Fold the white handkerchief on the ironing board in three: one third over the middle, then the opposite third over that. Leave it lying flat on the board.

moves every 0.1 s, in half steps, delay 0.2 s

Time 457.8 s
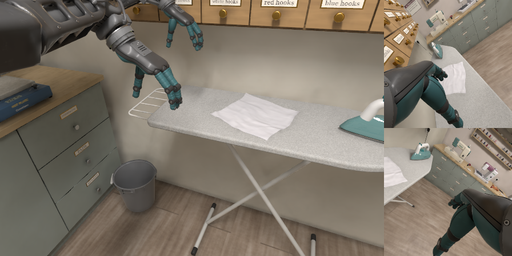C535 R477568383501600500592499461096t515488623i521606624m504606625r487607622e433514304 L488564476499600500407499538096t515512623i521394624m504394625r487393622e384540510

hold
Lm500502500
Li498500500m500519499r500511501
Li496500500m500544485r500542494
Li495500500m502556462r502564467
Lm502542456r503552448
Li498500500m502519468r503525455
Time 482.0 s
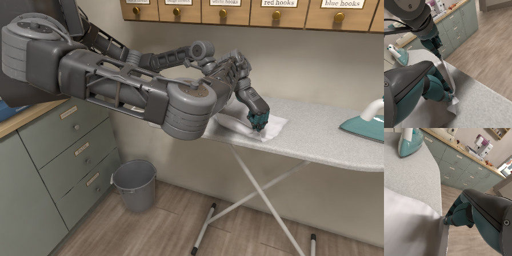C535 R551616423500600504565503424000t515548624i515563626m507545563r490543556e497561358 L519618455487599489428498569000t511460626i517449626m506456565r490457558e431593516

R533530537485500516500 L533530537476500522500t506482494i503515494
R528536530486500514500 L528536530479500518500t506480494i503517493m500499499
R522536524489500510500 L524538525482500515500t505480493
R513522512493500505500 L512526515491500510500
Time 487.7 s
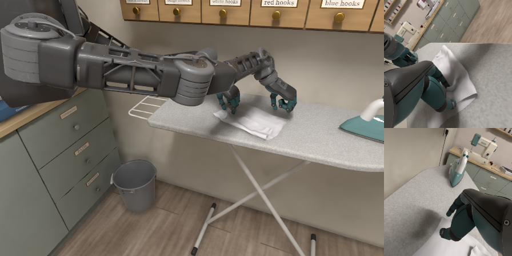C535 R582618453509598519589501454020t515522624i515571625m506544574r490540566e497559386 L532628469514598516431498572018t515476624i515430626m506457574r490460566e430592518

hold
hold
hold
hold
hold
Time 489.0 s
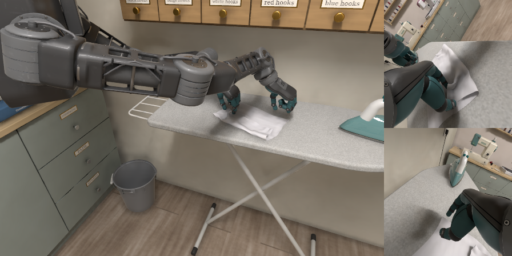C535 R582618453509598519589501454020t515522624i515571625m506544574r490540566e497559386 L532628469514598516431498572018t515477624i515430626m506457574r490460566e430592518

L496506506
L496506506
Li500501500
L497506503
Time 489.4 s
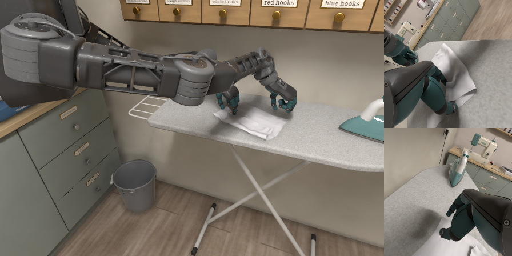C535 R582618453509598519589501454020t515522624i515571625m506544574r490540566e497559386 L532629470514598516431498572030t515484624i515421626m506457574r490460566e429592519

Li500502500
L497506503
Li500503500
L498498505t500495500i500506500
L498486507503500503500i500505500
L506472515t500495500i501506500
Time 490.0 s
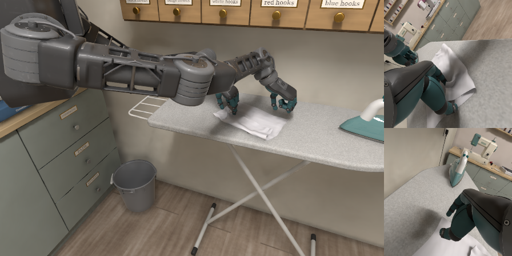C535 R582618453509598519589501454020t515522624i515571625m506544574r490540566e497559386 L531629470515598516431499573031t515484624i515421626m506457574r490460566e429593519

L517466524t500496500i500505500
L532468540t500499500i500502500
L543474554t500496499i500505499r500500499
L552482566t500498500i500502500r501500500
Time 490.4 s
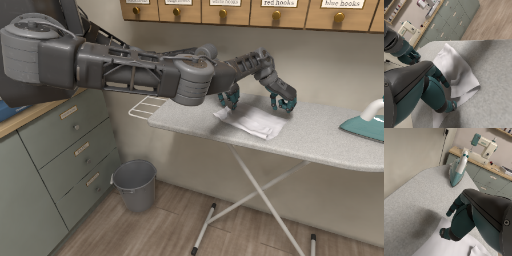C535 R582618453509598519589501454020t515522624i515571625m506544574r490540566e497559386 L532624473514598517431497573022t515479624i515427626m506457574r490460566e430590520

L553492568t500496499i501506499
L540498551t500491498i501510498m500500497r500500497
L519500523t499500500i500499500m500500501r500500501
Li499496501r500500501
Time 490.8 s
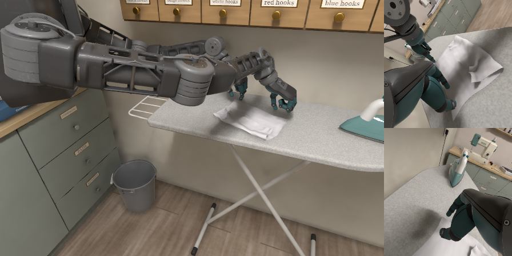C535 R582618453509598519589501454020t515522624i515571625m506544574r490540566e497559386 L543621486513598517431497572017t515476624i515431625m506457574r490460566e436584521

Lr500500502
Lt500502501
R500508500500498500500 L501508502
R498520501501496502500 L500520500497500499500
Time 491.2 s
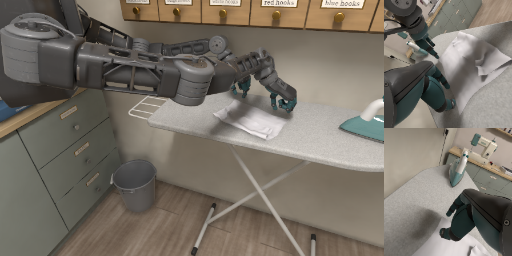C535 R582619453509598519589501454020t515522624i515571625m506544574r490540566e497559386 L545621488513598517431497573016t515475624i515431625m506457575r490460566e438582521

R498530501501494502500 L497530499
R498532501 L497530497
R498526501502496499500 L499524498
R500516500 L502514499
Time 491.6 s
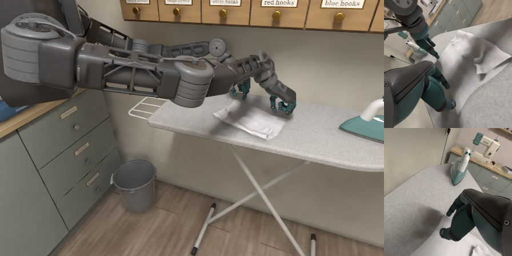C535 R582622454508598520590502456020t515522624i515571625m506544574r490540566e496560386 L545624489514598516431498573017t515476625i515431626m506457575r490460566e437584520

R502510499 L500510500
R500508500 L500508500
R498508501 L500508500
R500508500 L500506500
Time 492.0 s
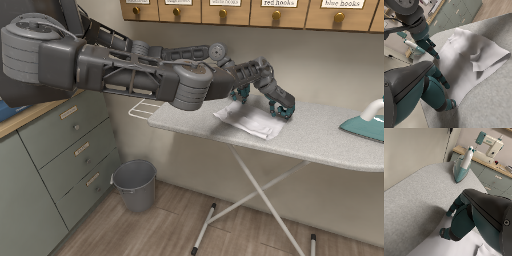C535 R582626454508597521591502458020t515522624i515571625m506544574r490540566e496562386 L545628488514598516431498573017t515476625i515431626m506457575r490460566e437585519

R502508499 L500506500
R500508500 L500508500
R498508501 L498510501
hold
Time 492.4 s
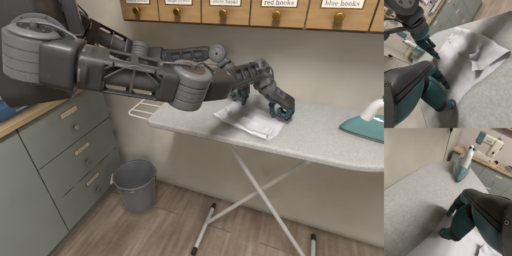C535 R582627454508597521591501458020t515522624i515570625m506544574r490540566e495563387 L545629488514598516431498573017t515476625i515431625m506457575r490460566e436585519

L496510501i499497500
Ri500502501
hold
Ri500503501 Li500496501
hold
R496508501t500504500i500496500 L498510501t501494500i500502501
R494508502 L499510498i500503501
R491508503t500504500i500495500 L501510497i500504500
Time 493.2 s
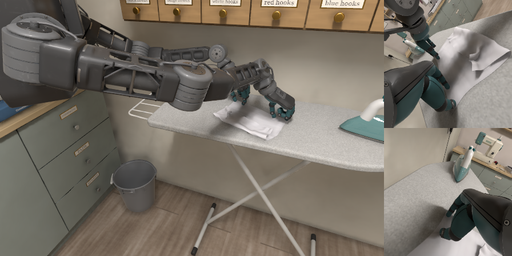C535 R582627454509597520591501458019t515522624i515569625m506544574r490540566e495563387 L545629488514598516431498573017t515476625i515432625m506457575r490460566e436585519

R487508505t500503500i500494500 L501510497t500494500i500505500
R485510506t500503501i500498500 L500510496t500494500i500504500
R485510506499500503500t499503500 L502510495i500504500
R484510504t499504500 L502510495t501492499i501505500
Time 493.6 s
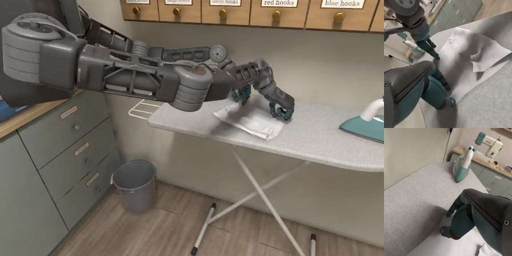C535 R581627454509597521591501458015t515527624i515569626m506544574r490540566e495563386 L546629487515598516431499573010t515472625i515436625m506457575r490460566e437585518

R483510506t500505500 L500510496t501491499i500504500
R486510503 L500510496i500504500
R488510502t500504500 Lt501494500i500503501
Rt500504500 Lt501494500i500503501
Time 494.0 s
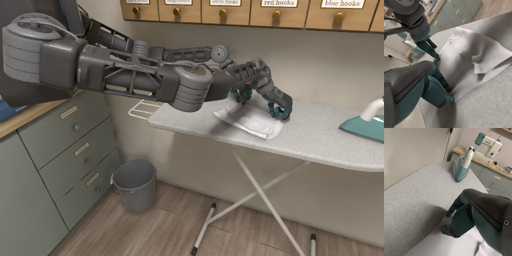C535 R580627455509598520591500458011t515531624i515571626m506544574r490540566e495563386 L548629486514598516431498573001t514466625i516443625m506457575r490460566e438584517

Rt500504500 Lt501494500i500504500
Rt500504500 Lt501492499i501505499
Rt500504500 Lt501493498i501505498m500500499
Rt500504500 Lt502484494i502515495m500500497r500500498
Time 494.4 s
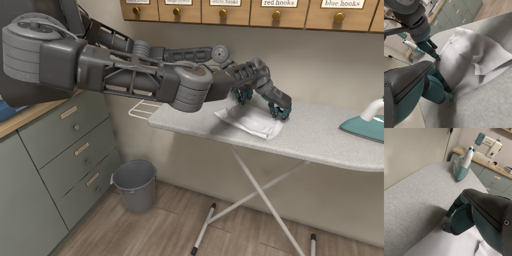C535 R579627455509598520591500458007t515536624i515571626m506544574r490540566e495563386 L548629486515598516431499573000t514462626i516447626m506457575r490460566e439584517

Rt500504500 Lt503476490i504523490r500500497
Rt500504500 Lt504473488i505526488m500500497
Rt500505500 Lm500500497r500500497
Rt500505500 Lt503475490i504522490m500500497r500500497
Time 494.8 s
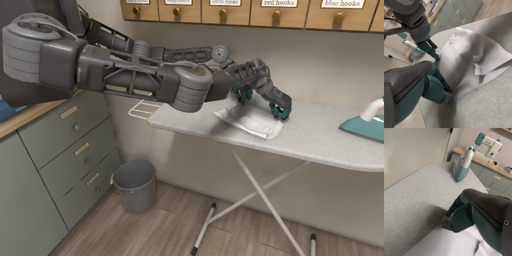C535 R580627455509598520591500458002t515540625i515571626m506544574r490540566e495563386 L548629486515598516431499573000t514462625i516448626m506457572r490460564e439584517

L494508500t503481493i503516493m500500497
R492508501t500503499i501493499 L494506500m500500497r500500497
R492506501t501510496i502483496m500500498r500500498 Lm500500497
Rt501516493i503477493m500500497r500500497 L494504500m500500497r500499497
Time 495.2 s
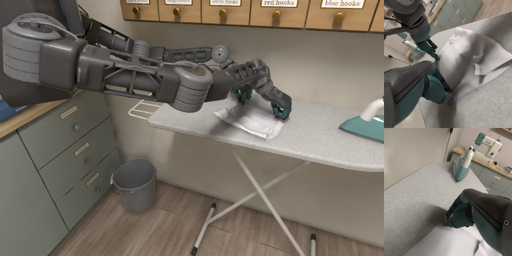C535 R579627455509598520591500458000t515545625i515571626m506544574r490540566e495563386 L548629486515598516431498573000t514461625i517448626m506457569r490460561e439584517

R496502500t501514494 Lm500500497
Rt501513495i502484495m500500497r500500497 Lr500499498
R498500501t501512495m500500497r500500497 L498502501m500499498r500499498
R498500501i502485495m500500497 L498500501500500500500
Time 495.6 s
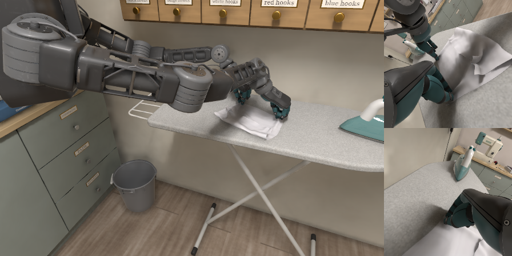C535 R579627455508598520591501458000t515549623i515564625m506544572r490540563e495563386 L548629486514598516431498573000t514461625i516447626m506457565r490459558e438584517

R496496495504502499500m500500497r500501497 L494496496503500497500m500499499r500499499
R492490490509506497500m500500497 L490492491506500493500t502486496i502513496m500499499
R487480481514508493500t501511496i502485496m500500497r500501497 L486482484511500490500t502490497i502509497
R483472476518508491500m500500497 L482474481514500486500m500500501r500500501
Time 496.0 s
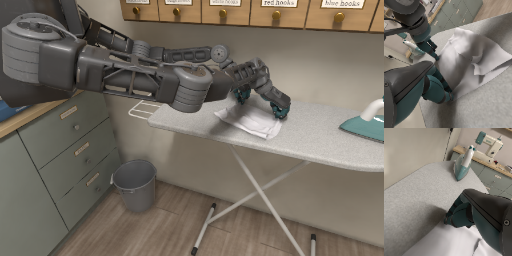C535 R578627455508598520591501458000t515549623i515564625m506544569r490540560e496563385 L547629486515598516431498573000t514461625i516447626m506456563r490458556e438584517

R487478481514506493500m500500497r500501498 L486480486510500488500
R493492494t501512495i502484495 Lt501490497m500501502r500500502
Rt501513495m500501498r500501499
Rr500501499
